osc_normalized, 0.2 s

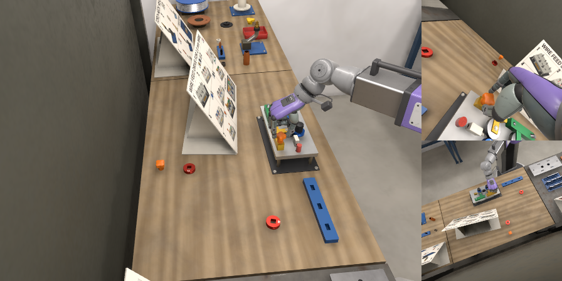R 468 -493 123, 0 1 -100, 99 -13 0, 11, tips 14 24 123, 16 66 123, 7 35 80, -8 31 74, -18 32 64. Base. Camera 815 267 834, -12 -74 -67, -98 21 -5

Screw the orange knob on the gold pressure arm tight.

[-0.001, -0.001, -0.004, 0.000, 0.000, 0.000, 0.64, 0.001, -0.031, -0.006, -0.002, 0.031, -0.001, 0.000, 0.000, 0.000, 0.000, 0.000, 0.000, 0.000, 0.000, 0.000, 0.000, 0.000, 0.000]
